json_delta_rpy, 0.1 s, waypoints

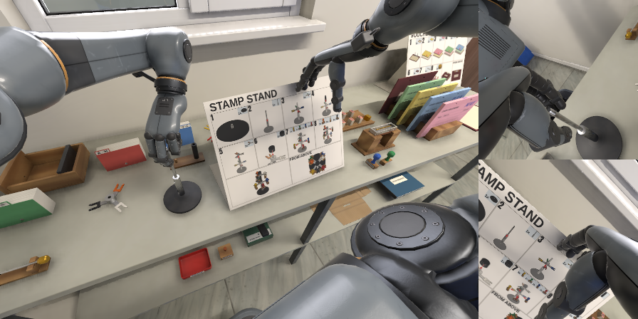R 421 -436 268, 0 0 -100, 100 0 0, 96, tips 17 -13 122, 29 106 124, 6 107 125, -18 107 121. L 501 -62 180, 0 3 -100, 82 -57 -1, 26, tips 16 -25 123, 25 -68 125, 6 -68 125, -13 -40 66. Base. Camera 120 -40 510, 61 -35 -72, -49 -87 0

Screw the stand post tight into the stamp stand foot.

{"right": {"position": {"x": -0.1, "y": 0.2, "z": 0.2}}, "left": {"position": {"x": -0.5, "y": 0.0, "z": 0.5}, "rotation": {"roll": -0.2, "pitch": -0.1, "yaw": -0.4}, "grip": 0.21, "thumb": {"thumb_x": 0.0, "thumb_y": -4.0, "thumb_z": 0.0}, "index": {"index_x": -1.0, "index_y": 6.0, "index_z": 0.0}, "middle": {"middle_x": 0.0, "middle_y": 5.0, "middle_z": 0.0}, "ring": {"ring_x": -0.3, "ring_y": 0.3, "ring_z": 0.2}}}
